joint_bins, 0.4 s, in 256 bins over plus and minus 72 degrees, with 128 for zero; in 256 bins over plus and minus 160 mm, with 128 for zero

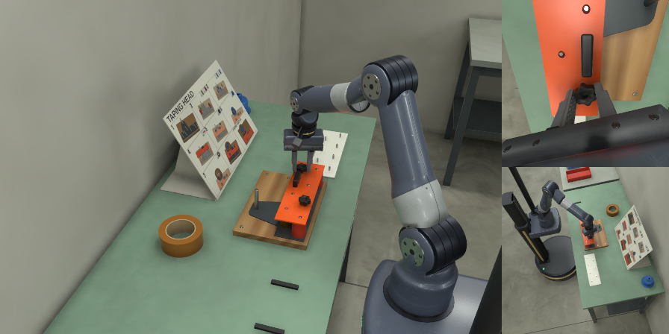R joints 42 38 79 0 63 31, 425 -323 104, 0 0 -100, 95 30 0, 31. Torso joints 502. Base. Camera 177 914 997, 25 -77 -58, -95 -31 -1

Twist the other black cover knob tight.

128 128 128 128 128 209 0 128 128 128 128
